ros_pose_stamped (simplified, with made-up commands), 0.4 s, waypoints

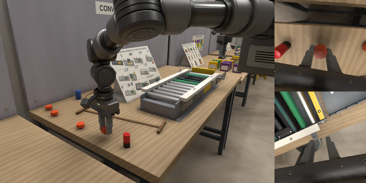R 411 -339 1047, 0 0 -100, 0 -100 0, 30. L 409 579 856, 0 0 -100, 100 2 0, 30. Base. Camera -114 916 1214, 69 -65 -33, -69 -73 1
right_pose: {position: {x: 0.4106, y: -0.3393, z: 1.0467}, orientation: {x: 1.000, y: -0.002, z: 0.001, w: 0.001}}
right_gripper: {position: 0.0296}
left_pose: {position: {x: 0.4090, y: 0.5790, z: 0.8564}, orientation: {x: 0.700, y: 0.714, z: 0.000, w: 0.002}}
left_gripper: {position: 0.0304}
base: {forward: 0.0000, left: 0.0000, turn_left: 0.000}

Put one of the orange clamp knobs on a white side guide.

right_pose: {position: {x: 0.4103, y: -0.3398, z: 1.0467}, orientation: {x: 1.000, y: -0.002, z: 0.001, w: 0.000}}
left_pose: {position: {x: 0.4173, y: 0.4862, z: 0.9079}, orientation: {x: 0.716, y: 0.698, z: 0.000, w: -0.002}}
left_gripper: {position: 0.0000}
base: {forward: -0.0001, left: 0.0000, turn_left: 0.000}
